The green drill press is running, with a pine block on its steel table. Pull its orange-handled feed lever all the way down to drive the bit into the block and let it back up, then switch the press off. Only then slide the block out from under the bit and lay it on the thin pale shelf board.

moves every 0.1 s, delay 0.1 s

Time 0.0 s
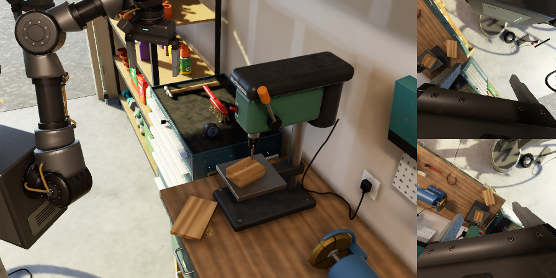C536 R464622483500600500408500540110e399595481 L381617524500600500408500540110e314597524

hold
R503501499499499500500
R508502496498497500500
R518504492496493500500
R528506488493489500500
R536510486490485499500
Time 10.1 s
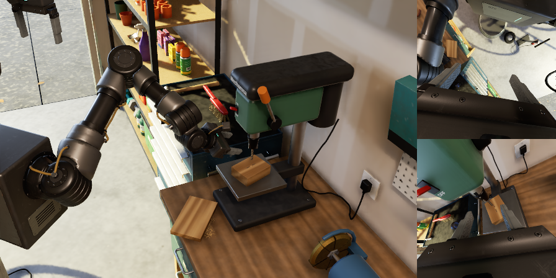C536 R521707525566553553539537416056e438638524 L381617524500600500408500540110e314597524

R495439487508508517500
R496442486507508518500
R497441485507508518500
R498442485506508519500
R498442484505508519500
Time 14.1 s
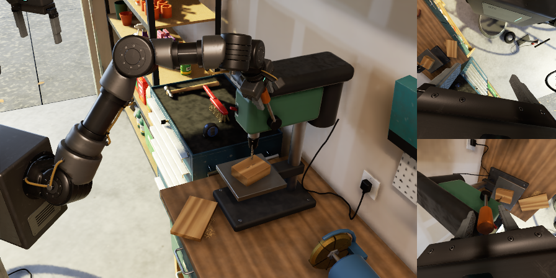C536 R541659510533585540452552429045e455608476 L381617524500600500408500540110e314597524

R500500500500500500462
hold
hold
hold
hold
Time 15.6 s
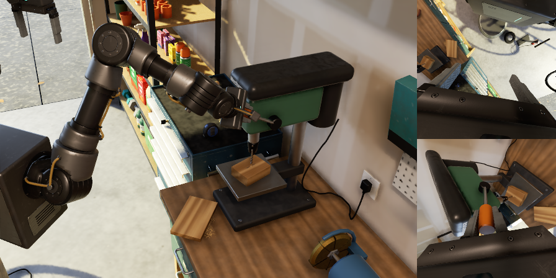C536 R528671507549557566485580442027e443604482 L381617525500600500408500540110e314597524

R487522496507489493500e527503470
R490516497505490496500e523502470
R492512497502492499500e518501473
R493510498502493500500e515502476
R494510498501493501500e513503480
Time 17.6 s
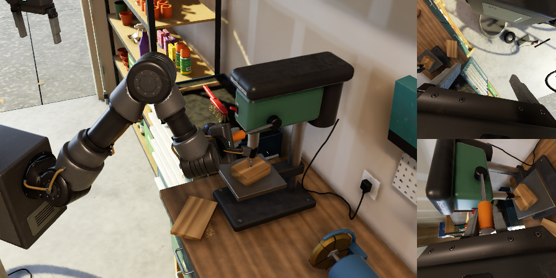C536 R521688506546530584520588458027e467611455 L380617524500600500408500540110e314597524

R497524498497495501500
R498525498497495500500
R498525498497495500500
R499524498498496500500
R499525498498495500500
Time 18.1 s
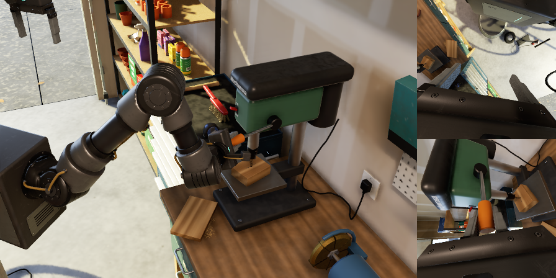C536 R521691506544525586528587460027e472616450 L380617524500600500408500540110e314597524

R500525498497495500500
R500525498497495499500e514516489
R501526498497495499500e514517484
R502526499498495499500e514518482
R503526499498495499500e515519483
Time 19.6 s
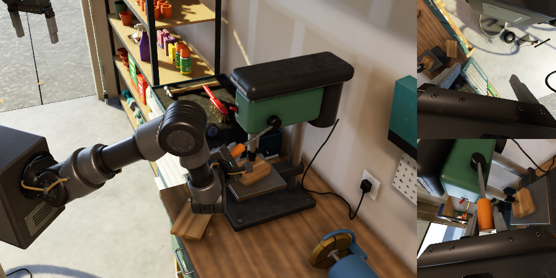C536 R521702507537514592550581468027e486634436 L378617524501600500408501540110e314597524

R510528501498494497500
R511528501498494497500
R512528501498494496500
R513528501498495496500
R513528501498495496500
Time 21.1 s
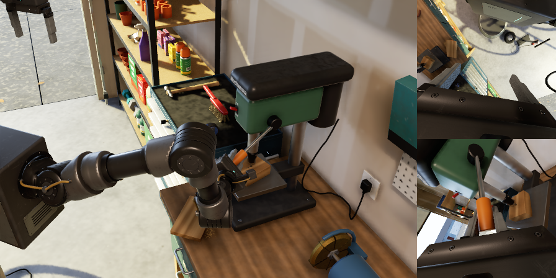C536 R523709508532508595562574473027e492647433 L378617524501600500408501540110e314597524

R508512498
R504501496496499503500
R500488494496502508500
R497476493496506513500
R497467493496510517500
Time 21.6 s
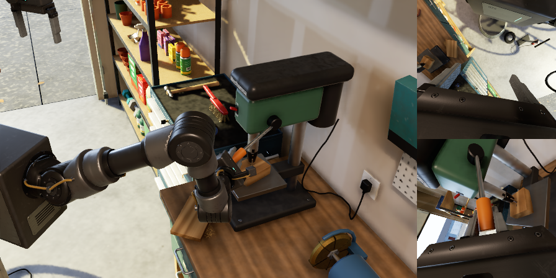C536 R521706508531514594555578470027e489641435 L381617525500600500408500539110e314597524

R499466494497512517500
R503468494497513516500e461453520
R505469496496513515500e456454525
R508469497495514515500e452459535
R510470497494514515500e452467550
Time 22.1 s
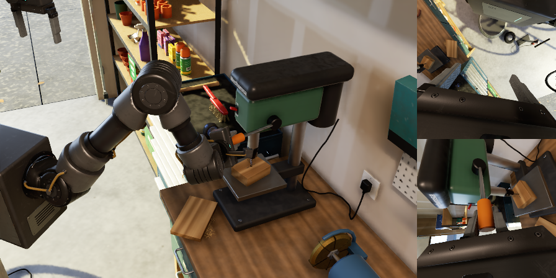C536 R520689506540532586523587457027e470614447 L380617524500600500408500540110e314597524

R513470498493514515500e452475552
R516471499492515514500e457484552
R519472500490515514500e462492551
R521473501489515513500
R523475503488515513500
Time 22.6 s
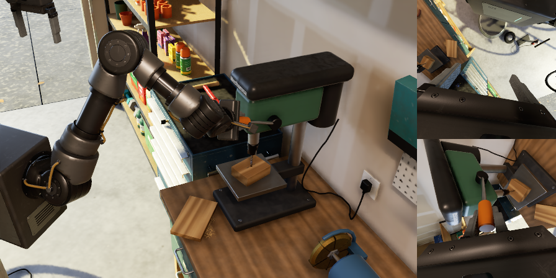C536 R525674507541555573491582444027e450603470 L380617524500600500408500540110e314597524

R525477504487515513500
R527479504486514512500
R528481505485513512500
R526485504486512510500
R523490503488511507500
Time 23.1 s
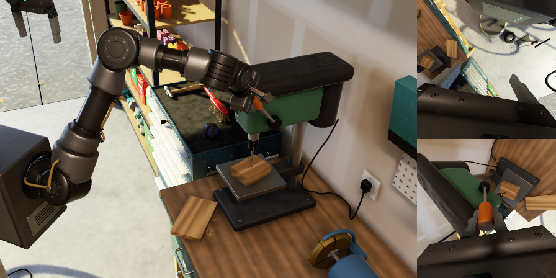C536 R533663509536575556466566433026e448604476 L380617524500600500408500540110e314597524

R518495501490509503500
R514497500492507502500
R511499498
hold
R506501497496504498500
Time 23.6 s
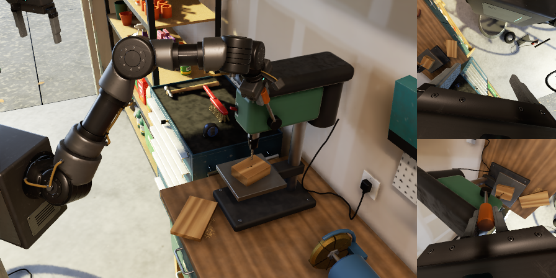C536 R540658511531584544454553429027e456607473 L380617524500600500408500540110e314597524

hold
hold
hold
hold
R501500499500500500500 L501500499
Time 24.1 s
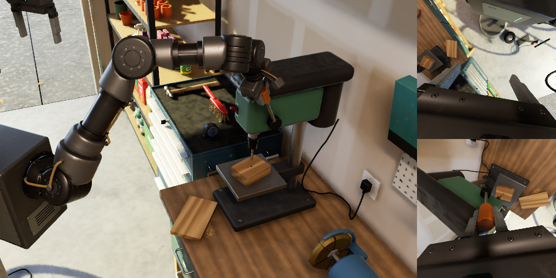C536 R540658511531585543453553429027e455608473 L380617524500600500408500540110e314597524

hold
hold
hold
R501500499500500500529
hold
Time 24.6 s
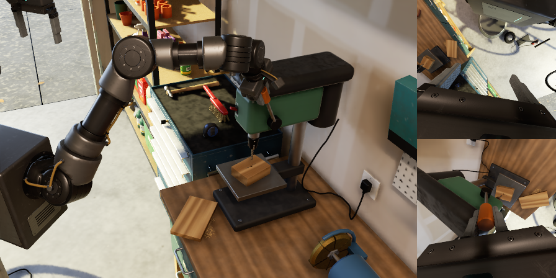C536 R540658511531585543453553429027e455607473 L380617524500600500408500540110e314597524

hold
hold
hold
hold
R499497498499501500500
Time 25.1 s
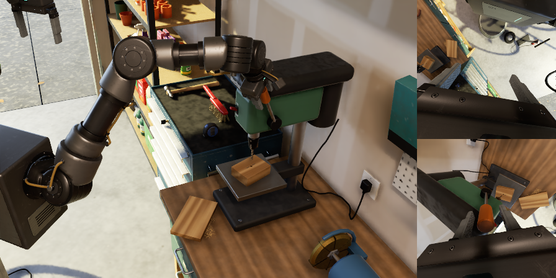C536 R540658511531585543453553429056e455607473 L381617524500600500408500540110e314597524

R497491492498502499500
R493480485498502498500
R486465479499500498500
R482460479500497496460
R482469485500492492460
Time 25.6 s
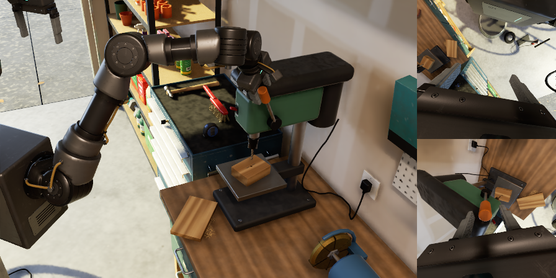C536 R538651506533585540453552429056e451604471 L381617524500600500408500540110e314597524

R486485494499488487460
R490497503498485485460
R493503507498485485500
R494505507499485485500
R493505505499485485500
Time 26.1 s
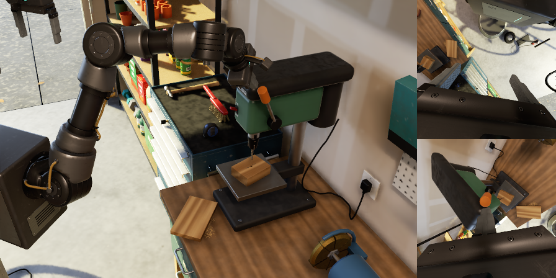C536 R531644504542577547482558421000e441600473 L380617524500600500408500540110e314597524

R492505504499485485500
R491504504499485485500
R491505505499485485500
R490507508498486484500
R490510512498487483500
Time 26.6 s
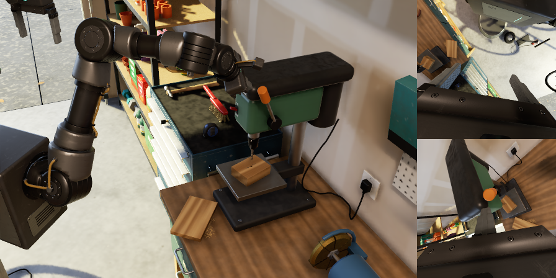C536 R527646506548567557518556420000e435600479 L380617524500600500408500540110e314597524

R490514515498488483500
R490518518497489482500
R490521521497490481500
R489523525497492480500
R488525529497493480500
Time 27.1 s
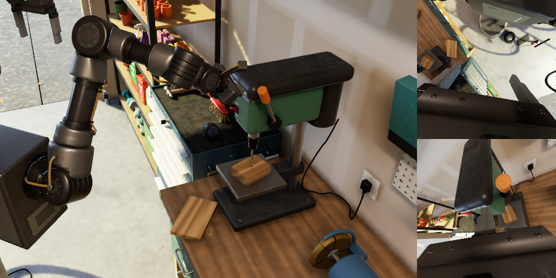C536 R523653514554555564546544423000e430602489 L381617524500600500408500540110e314597524

R487527532497494480500
R487528533497494480500e489520532
R487529532497495480500e490522532
R487530531497495480500e493525532
R490530531497495480500
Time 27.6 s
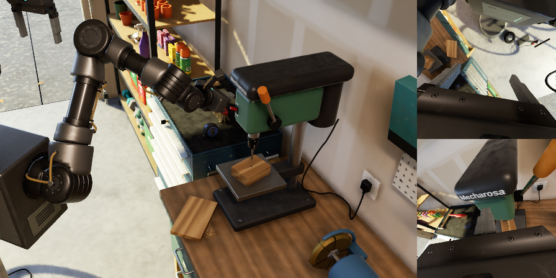C536 R517668531564537567567517427000e425612506 L380617524500600500408500540110e314597524

R497527529497495483500
R508520523499497489500
R514513515500498494500
R511506506
hold
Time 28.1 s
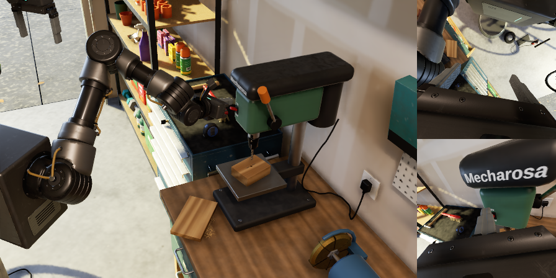C536 R518678542566526570572500431000e426625518 L380617525500600500408500540110e314597524

hold
hold
hold
hold
R500500501
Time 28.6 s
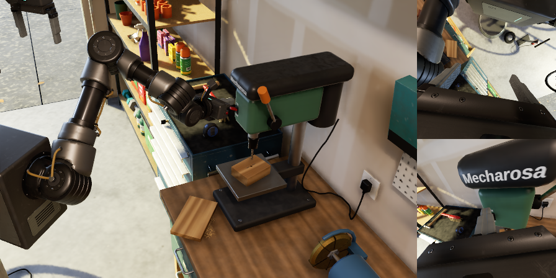C536 R519678542566526570573500431000e427625518 L380617524500600500408500540110e314597524

R500500501
R499499501
hold
hold
hold
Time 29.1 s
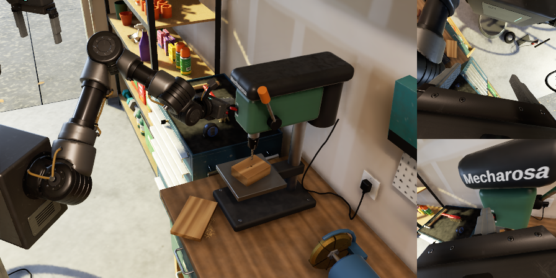C536 R519678542566526570573500431000e427625519 L381617524500600500408500540110e314597524

R501505500
R502510500
R502515499
R501514499
R501513499
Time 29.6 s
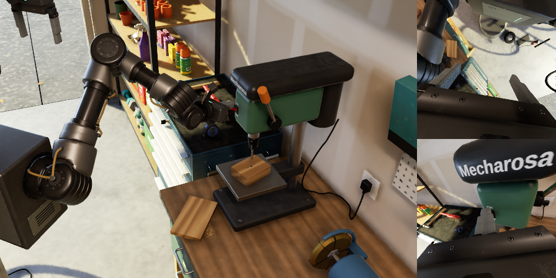C536 R519681542566526570573500431000e429627520 L381617524500600500408500540110e314597524

R502512500
hold
hold
hold
hold
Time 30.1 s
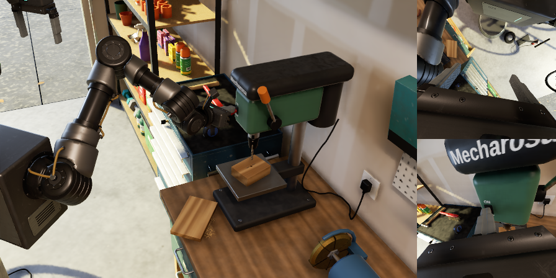C536 R520686542566526570573500431000e431629521 L381617524500600500408500540110e314597524

hold
hold
hold
R500500499
hold
hold
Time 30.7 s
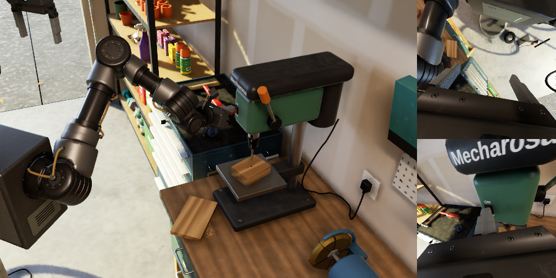C536 R520686542566526570573500431000e431629521 L381617524500600500408500540110e314597524

hold
R490499496
R482501492499501500540
R477514487498502502540e497493495
R480531484497503503540
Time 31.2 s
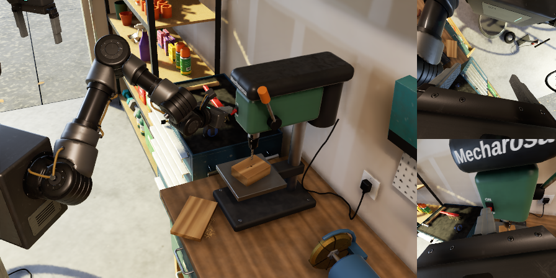C536 R516686540567526570572500431002e430628520 L381617524500600500408500540110e314597524

R492547485497503504540
R505557487496504504540
R512563489496504505540
R511564490496504505540
R509562490496505505536e513551520
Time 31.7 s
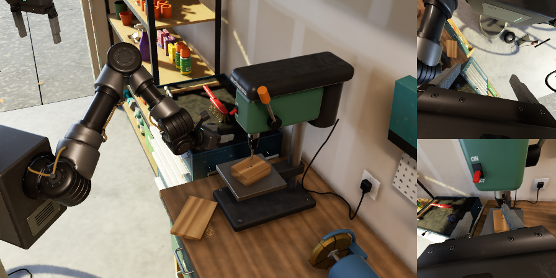C536 R513704534569533565569500427067e439637523 L380617524500600500408500540110e314597524

R508559488495505504500e502553522
R507555489495505504500
R508549489496504504500
R507539492497503503500
R506526493498503502500
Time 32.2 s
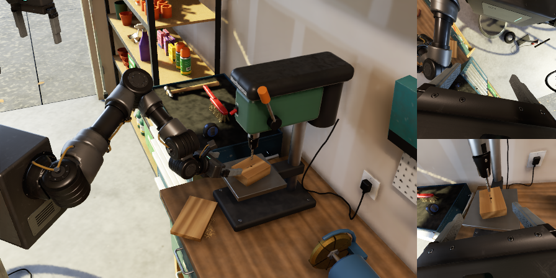C536 R518736529570543557563500422110e441663533 L380617524500600500408500540110e314597524

R502512497
R500503498
hold
hold
hold
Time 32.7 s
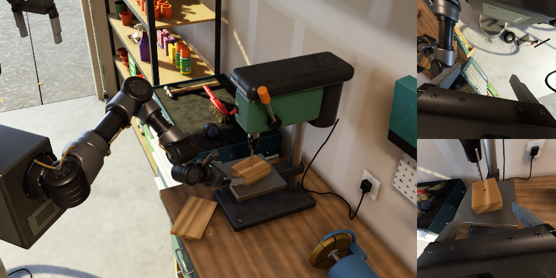C536 R519743527571546554561500421110e440669535 L381617524500600500408500540110e314597524

R506504504
R513509509
R520514516e506504499
R524515519
R527516521
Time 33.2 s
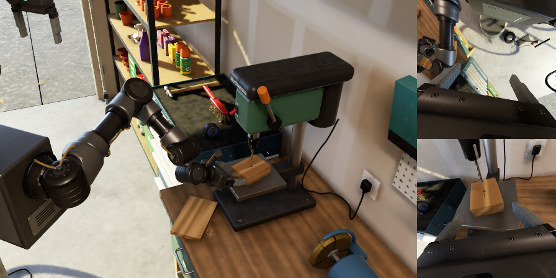C536 R524746530570546554561500421110e440671535 L381617524500600500408500540110e314597524

R527516521e508516499
R522513517e503522502
R515510513
R507505507
hold
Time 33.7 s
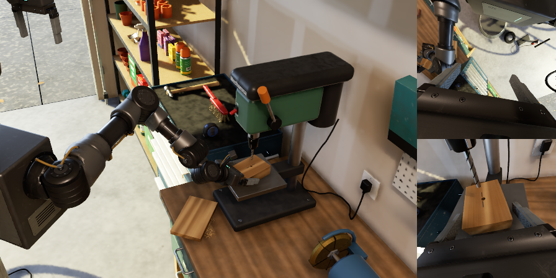C536 R535753539570546554561500421110e443678534 L381617524500600500408500540110e314597524

hold
R499499499500500500460
R500499500500499500460
R500500500500500500460
R500500500500500500460
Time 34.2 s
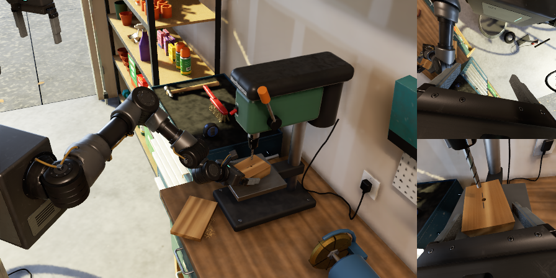C536 R536754540570546554561500421103e444678534 L381617524500600500408500540110e314597524

R499500500500500500460
R499500500500500500490
R499500500500500500490
R500500500500500500490
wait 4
Re497505502
Re488518507
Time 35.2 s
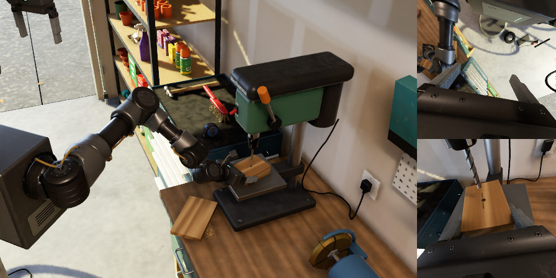C536 R536754540571546554561500421088e444678534 L380617524500600500408500540110e314597524

Re482526508
Re480530508
R495500498e480527506
R488500492
R479499484
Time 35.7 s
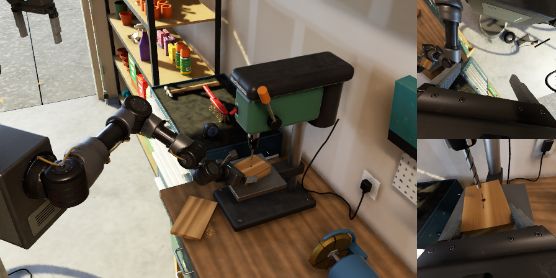C536 R535754539571546554561500421088e436689537 L381617524500600500408500540110e314597524

R470499476
R462497473500499500500
R456496473500498500500
R458494479500497499500e475510504
R465495486500497499500e473517503
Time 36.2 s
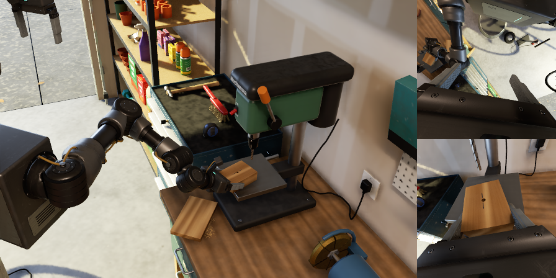C536 R520753529570546555562500421088e427692539 L381617524500600500408500540110e314597524

R474495492e471526501
R478495495500498500500e469536498
R479495494501498500500e475522498
R475494494501496500500e488487503
R464491494501495500500e497458507
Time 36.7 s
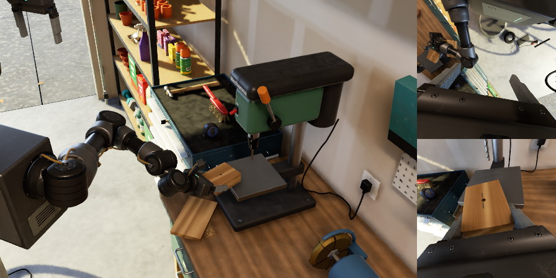C536 R506751525568546557565500424088e412704540 L381617524500600500408500540110e314597524

R453494495500493500500e502454506
R454510495500488500500e514477501
R463529498500483500500e520513497
R481546502500480500500e523543493
R495555505500480500500e520559488
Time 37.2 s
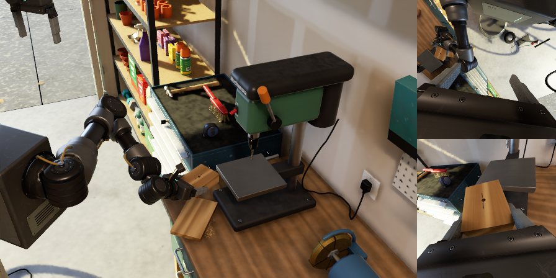C536 R487754523558546568576500435088e416692541 L380617524500600500408500540110e314597524

R504558507500480500500e518564483
R504554506500482500500e516556481
R502542503500486499500e513542483
R500526501501491499500
R500512500
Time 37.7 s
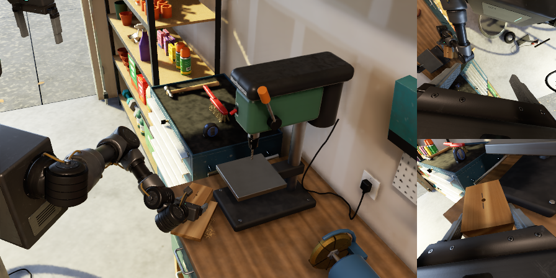C536 R486778526535546582592500460088e423718534 L381617524500600500408500540110e314597524

hold
R500500500500500500500
hold
hold
R500504499
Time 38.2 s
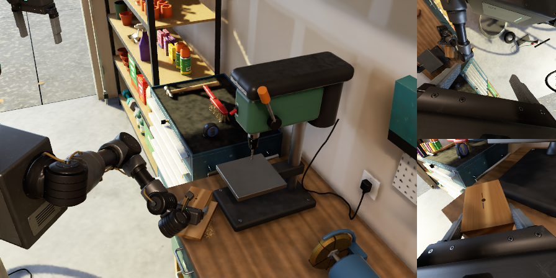C536 R486783526531546584594500465088e424722532 L381617524500600500408500540110e314597524

R499510499
R499517499
R499519499
R498517499
R499511498
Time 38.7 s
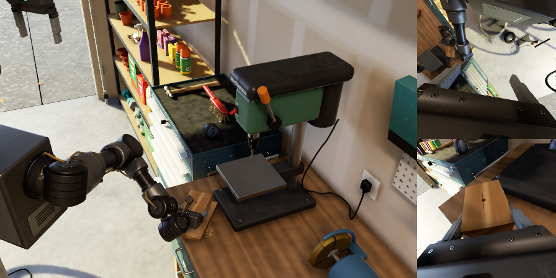C536 R486788526531545584594500465088e427723531 L381617524500600500408500540110e314597524

R499505499
hold
R499500500
hold
hold
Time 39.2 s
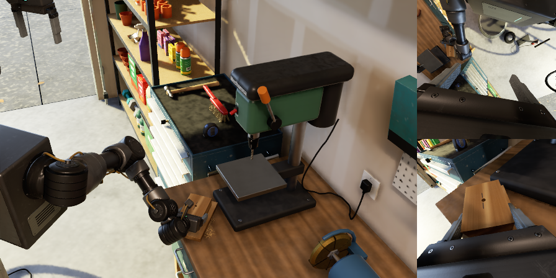C536 R486791525531546583594500465088e428724530 L381617524500600500408500540110e314597524

R500501500500500500522
hold
hold
hold
hold
hold
